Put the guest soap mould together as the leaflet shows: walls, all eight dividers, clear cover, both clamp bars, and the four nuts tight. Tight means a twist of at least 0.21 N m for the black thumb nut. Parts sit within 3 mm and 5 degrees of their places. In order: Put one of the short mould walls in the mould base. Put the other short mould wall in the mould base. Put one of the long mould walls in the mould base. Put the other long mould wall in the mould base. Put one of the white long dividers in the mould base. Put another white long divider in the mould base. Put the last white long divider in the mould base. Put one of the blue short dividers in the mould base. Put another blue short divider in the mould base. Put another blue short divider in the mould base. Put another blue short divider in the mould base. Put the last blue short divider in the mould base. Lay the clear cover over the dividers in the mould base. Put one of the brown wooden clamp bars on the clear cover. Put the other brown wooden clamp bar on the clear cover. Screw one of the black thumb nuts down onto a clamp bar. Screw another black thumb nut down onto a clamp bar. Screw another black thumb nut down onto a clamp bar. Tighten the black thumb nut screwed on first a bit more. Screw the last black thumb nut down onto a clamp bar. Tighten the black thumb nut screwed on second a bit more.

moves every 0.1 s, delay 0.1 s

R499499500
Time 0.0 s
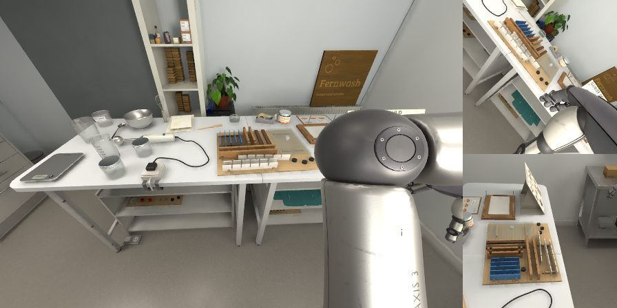C538 R603574295500600500490500599081t513490603i518589604m503589605r489590602e536524283 E494538

hold
Ri501500500r500491501
Rm501500500r500464495
Ri502500500m502500500r502446473
Rr502455456
Rr502478459
Rr501496477
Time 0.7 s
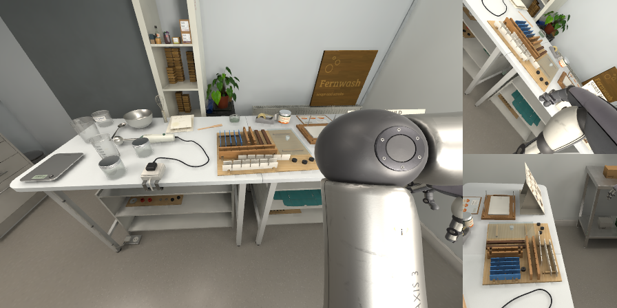C538 R603574295500600500490500599081t513490603i519589604m505589605r491537579e536524283 E494538

hold
Rr500500497
B503500500
B510500500
B520500500
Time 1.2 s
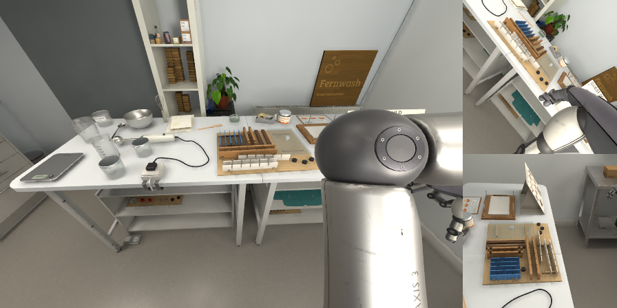C538 R603574295500600500490500599081t513489603i520589604m505589605r492533556e536524284 E494538

B531499500
B541499500
B550499500
B557500500
B563499501
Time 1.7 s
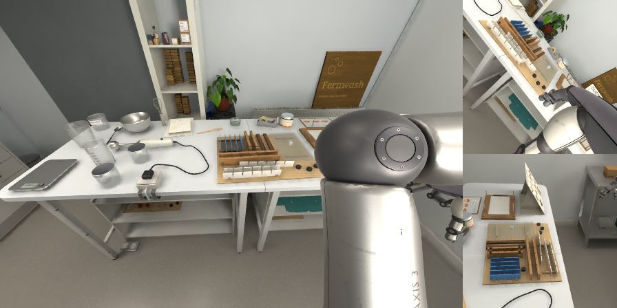C538 R603574296500600500490500599081t513489603i520589604m505589605r491533555e536525284 E494538

B567499501
B571499500
B573499500
B573499500
B571499500
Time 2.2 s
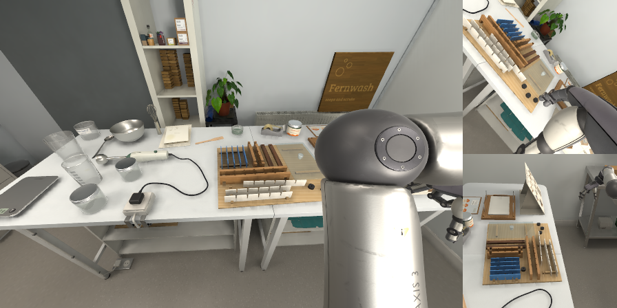C538 R603574295500600500490500599081t513489603i520589604m505589605r491533555e536524284 E494538

B568499500
B563499501
B557499501
R499499497 B549499500
B541500500
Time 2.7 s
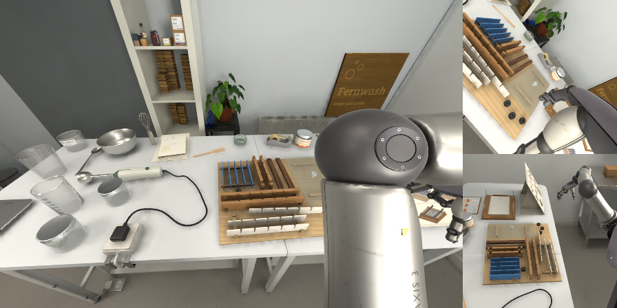C538 R603575295500600500490500599081t513489603i520589604m505589605r491533555e536524283 E494538

B531500500
B521500500
B511499500
hold
hold
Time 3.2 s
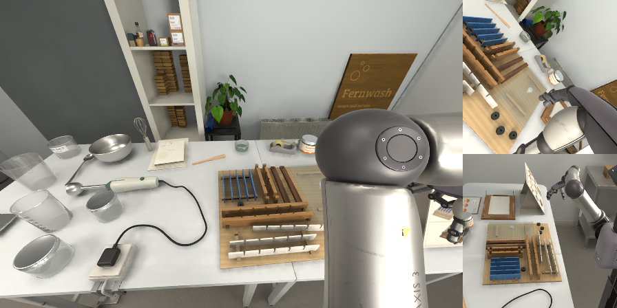C538 R603574295500600500490500599081t513489603i520589604m505589605r491533555e536524282 E494538

hold
hold
hold
hold
hold
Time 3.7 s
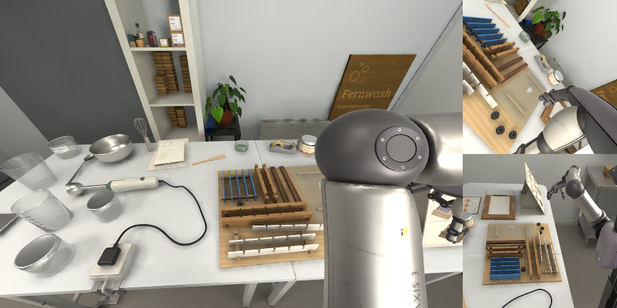C538 R603574295500600500490500599081t513489603i520589604m505589605r491533555e536524283 E494538

hold
hold
hold
E500504
E500519
E500538
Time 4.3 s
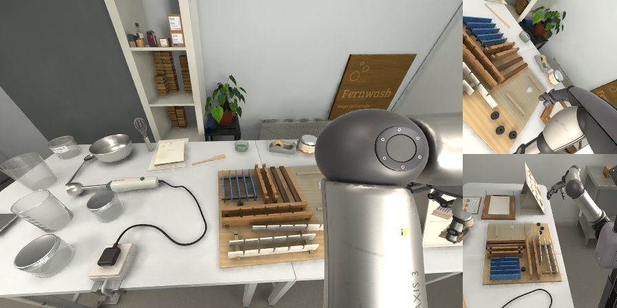C538 R603574295500600500490500599081t513489603i520589604m505589605r491533555e536524283 E494538

E501547
E501537
hold
hold
hold
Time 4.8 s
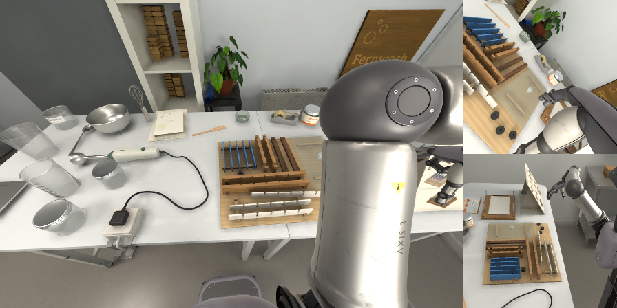C548 R603571297500600500490500599081t513489603i520589604m505589605r491533555e536521285 E494548

hold
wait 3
R499500501500499500500
R498502504501497499500
R497505510503494499500
R496508516505490499500
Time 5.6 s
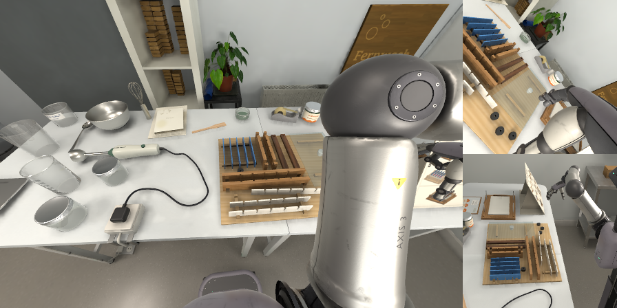C548 R603571298500600500489500599081t513489603i520589604m505589605r491533555e537521286 E494549

R494511522506486498500
R492514528509482498500e506504505
R489517534511479497500e507506507
R486520540514477497500e509507507
R482522545518474496500e509507507
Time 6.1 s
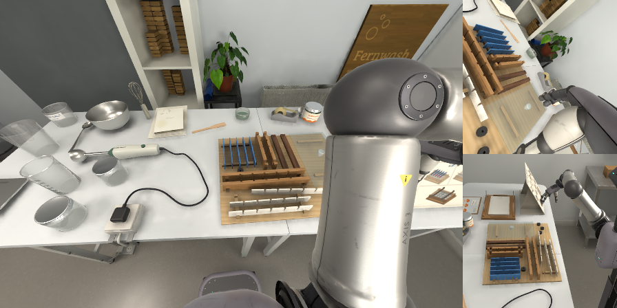C548 R600577309502599512465489593081t513489603i520589604m505589605r491533555e538522287 E494549

R477523549522473496500
R472522552526472495500
R466521555530473495500
R461519558534474495500
R455516559539477496500
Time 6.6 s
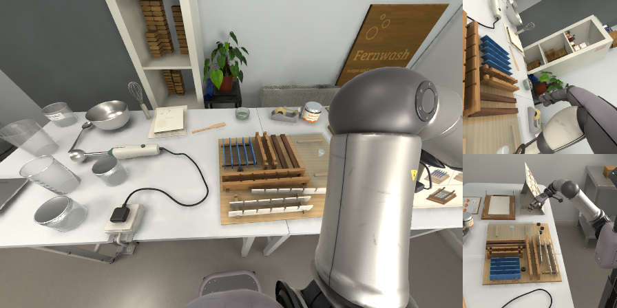C548 R589586332496589546431464563081t513489603i520589604m505589605r491533555e542525290 E494549

R451510559543480497500
R448503558547485497500e514511508
R446495556549491498500e514511507
R447487552551498499500e514511507
R449479547552506501500e513512507
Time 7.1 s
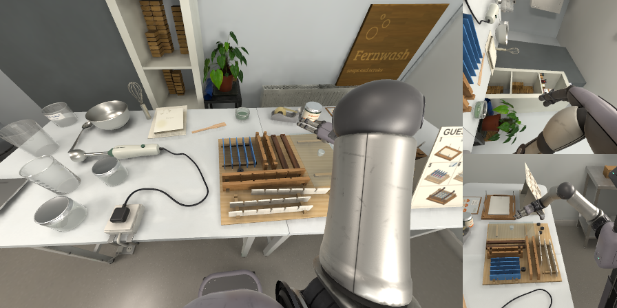C548 R568588359483544588419443513081t513489603i520589604m505589605r491533555e548529293 E494549

R454472541552515502500e513512507
R461466535549523504500e512512506
R470462528545531506500e512512505
R479460521539539508500e512512504
R488460514531545511500e512510503
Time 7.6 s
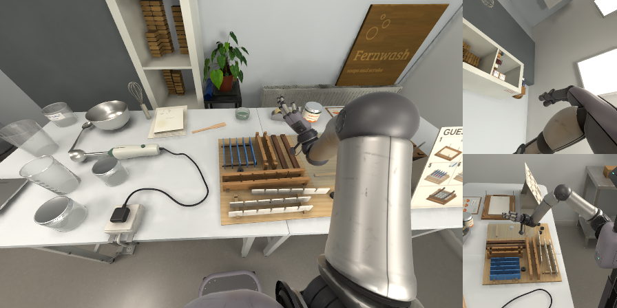C548 R552573376510474596421439492081t513489603i520589604m505589605r491533555e553534296 E494549

R496463508522550513500e511509503
R503467502513553515500e511508502
R509473497502554519500e510508502
R516484496493551525500e508508502
R521498497487542533500e502507503
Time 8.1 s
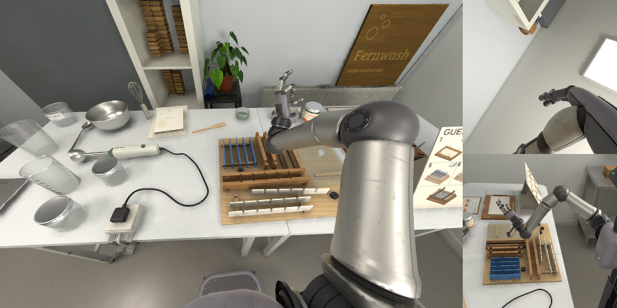C548 R555558377577464553444422529081t513489603i520589604m505589605r491533555e558539297 E494549

R522513500487532539500e497507505
R518525500490523542500e493506506
R512533499493518543500e490505506
R504538497496516544500e490506506
R496539495497515543500e490506505
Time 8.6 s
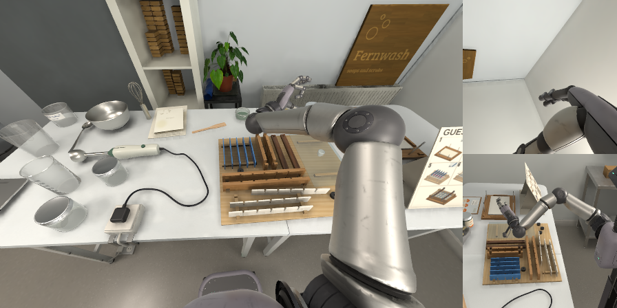C548 R564568376596523516511417554081t513489603i520589604m505589605r491533555e557542299 E494549

R489539493499515542500e490506505
R482537492501514540500e489505505
R476534492503514539500e489503504
R472531492505514537500e489503504
R469527493507515534500e489503503
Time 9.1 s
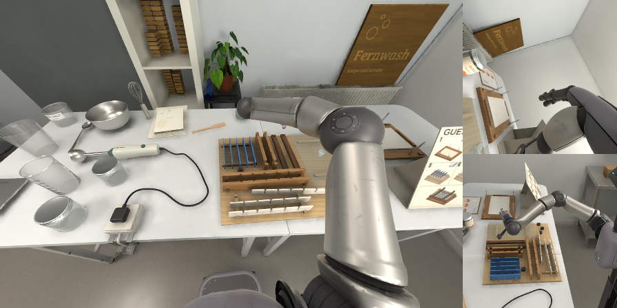C548 R558585374571571499562438548081t513489603i520589604m505589605r491533555e552544302 E494549

R468523494508515530500e488503503
R469519495509515527500e489501502
R470516495508514524500e490501502
R472512495507513521500e492500501
R475509495505512518500e493501501
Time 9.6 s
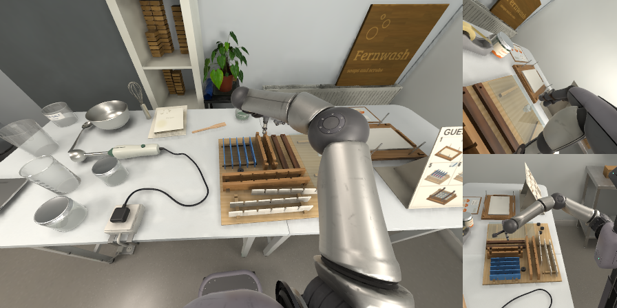C548 R543597371529596498593472523081t513489603i520589604m505589605r491533555e548545303 E494549

R479507496504510515500e494500501
R483505497503508511500
R487503498502506508500
R492501498
R496500498501502502500
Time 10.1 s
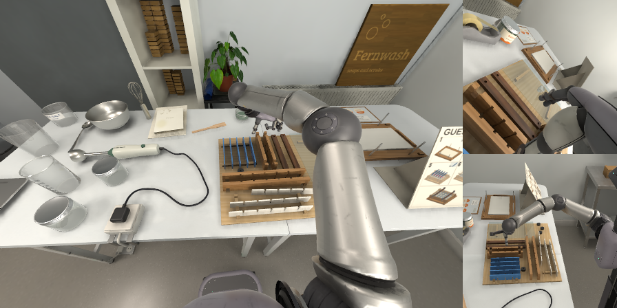C548 R535600370511599500599489509081t513489603i520589604m505589605r491533555e545545303 E494549

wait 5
R499498498
hold
R498498498
hold
hold
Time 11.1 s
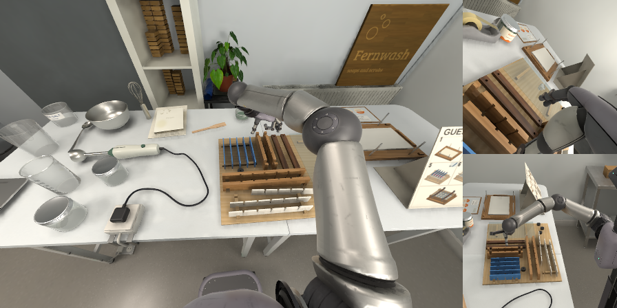C548 R534600370510600501599490508081t513489603i520589604m505589605r491533555e545545303 E494549

hold
R499500499t500501500i500499500m500499500
R499509499t500509501i500488501m500491500
R499519499t500511501i500485501m500488500
R500529499t500515501i500486501m500488500
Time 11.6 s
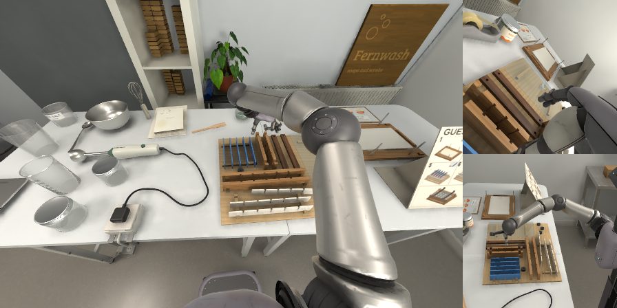C548 R534601370510600501599490508077t513494604i520582605m505585605r491533555e545545303 E494549

R500533499t500513500i500488500m500488500
R500532499t500512500i500489500m500488500
R499527498t500513500i500489500m500488500
R499517498t500512500i500488500m500488500
Rt500511500i500494500m500488500
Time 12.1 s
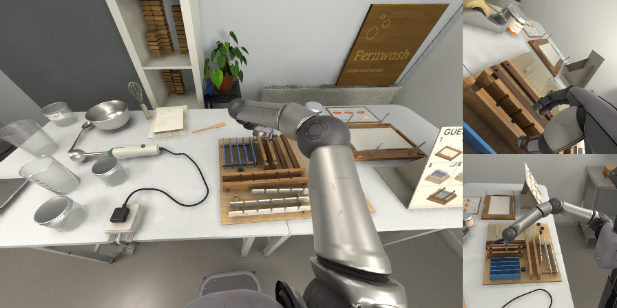C548 R534614370510600500599490508039t513513605i520563606m505566605r491533555e545551305 E494549

R499501499t500508500i500494500m500495500
Rt500503500m500495500
Rt500499500i500498500m500499500
R499500499t501507498i500495498m500494498
R500507502t500504499i500497499m500498499
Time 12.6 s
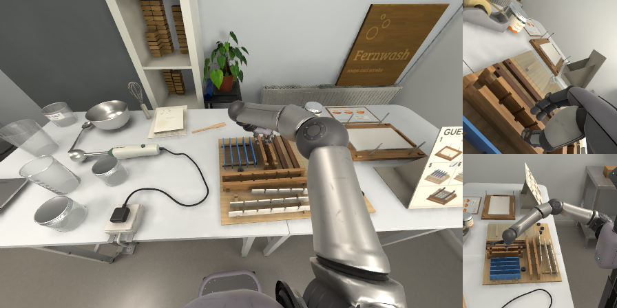C548 R534616370510600501599490508023t513521605i520556606m505557605r491533555e545552306 E494549

R500514505t501512497i499494498m500495498r500501498
R500518506t501515495i499493498m500494498r500500497
R500516504t500499500i500501500m500500501r500500501
R500510502t499492503i501505502m500503502
hold
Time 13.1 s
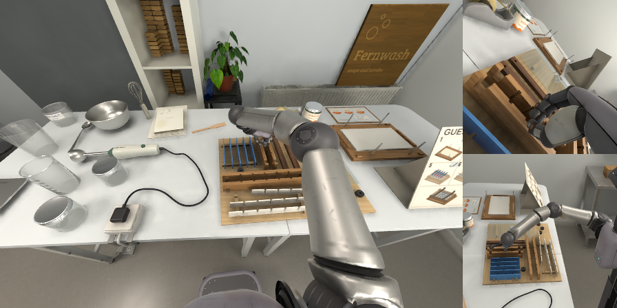C548 R534621372510600500599490508006t514533602i519550604m505551604r491534554e543556307 E494549

Rt499494502
Rm500501500
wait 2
R499500498
R500502498
R500504499
R500505499
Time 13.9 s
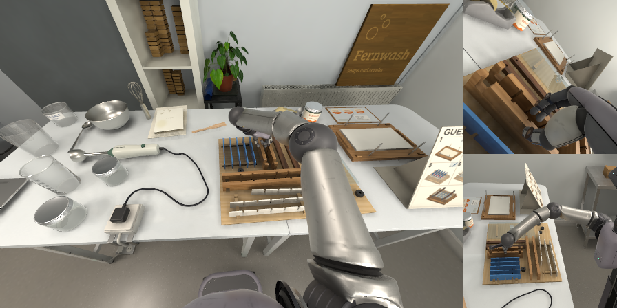C548 R534622372510600501599490508018t512524605i520555606m505555605r491534556e543557307 E494549

R499504499
R499504499
R499504498
R499505499
R499505498
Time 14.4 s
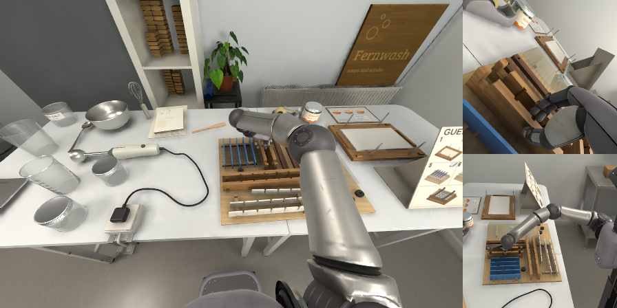C548 R534625372510600501599490508018t512524605i520555606m505555605r491534556e543558307 E494549

R498505499
R498505499
R498504499
R498503499
hold
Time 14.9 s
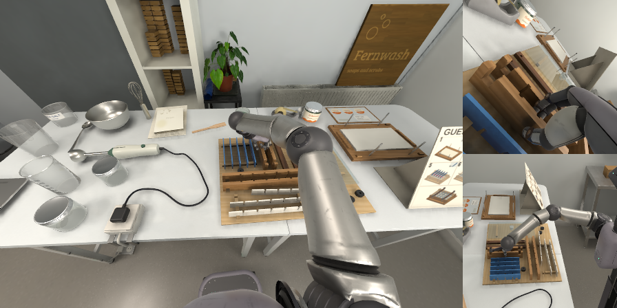C548 R534627372510600500599490508018t512524605i520555606m505555605r491534556e542560308 E494549

hold
hold
Rt500505500i500495500m500496500
Rt500506500i500494500m500495500
Ri500494500m500495500
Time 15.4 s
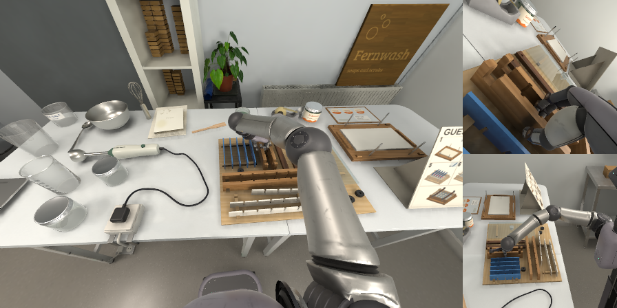C548 R534628372510600501599490508017t512525605i520554606m505555605r491534556e542560308 E494549

Rt500502500m500495500
Rt501505498i499496499m500498499
Rt501513496i499493498m500496498r500500498
Rt502520492i498491496m500494496
Rt502520492i498490496m499492496r500500497
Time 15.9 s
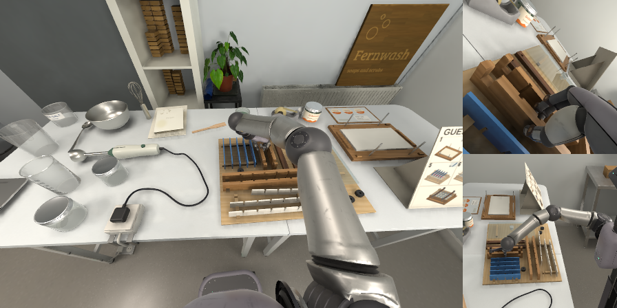C548 R534628372510600501599490508010t512527605i520550606m505551605r491534556e542560308 E494549

Ri498489496m499491496
Rt503518493r500500498
R500496498r500500498
R500487498r500500498
R499475499
